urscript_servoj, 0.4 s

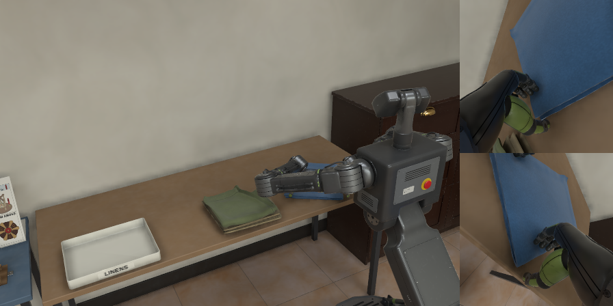R joints 75 19 -102 117 38 -98 90, 388 -45 24, -6 -26 -96, 99 9 -9, 60, tips 15 10 124, 21 84 126, 4 85 126, -13 85 122, -27 87 109. L joints 70 43 -89 103 41 -62 36, 520 160 24, 6 27 -96, -86 51 8, 60, tips 15 -9 125, 21 -84 125, 4 -84 126, -12 -84 121, -28 -87 109. Torso joints 382. Base. Camera -1015 1116 1166, 82 -35 -45, -42 -91 -6
servoj([1.3015, 0.3360, -1.7850, 2.0484, 0.6601, -1.7099, 1.5773]) # right
rq_move(96) # right
set_thumb([0.015, 0.010, 0.124]) # right
set_index([0.021, 0.084, 0.126]) # right
set_middle([0.004, 0.085, 0.126]) # right
set_ring([-0.013, 0.085, 0.122]) # right
set_little([-0.027, 0.087, 0.109]) # right
servoj([1.2170, 0.7426, -1.5493, 1.8049, 0.7211, -1.0868, 0.6265]) # left
rq_move(96) # left
set_thumb([0.015, -0.009, 0.125]) # left
set_index([0.021, -0.084, 0.125]) # left
set_middle([0.004, -0.084, 0.126]) # left
set_ring([-0.012, -0.084, 0.121]) # left
set_little([-0.028, -0.087, 0.109]) # left
set_torso([0.382])
set_base([0.000, 0.000, 0.0000])

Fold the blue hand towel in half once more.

servoj([1.2960, 0.3639, -1.7970, 2.0894, 0.6437, -1.7127, 1.5842]) # right
rq_move(95) # right
set_index([0.021, 0.085, 0.125]) # right
servoj([1.1944, 0.7654, -1.5464, 1.8866, 0.6758, -1.1506, 0.7103]) # left
rq_move(94) # left
set_thumb([0.015, -0.009, 0.124]) # left
set_index([0.021, -0.085, 0.126]) # left
set_middle([0.004, -0.085, 0.126]) # left
set_ring([-0.013, -0.085, 0.121]) # left
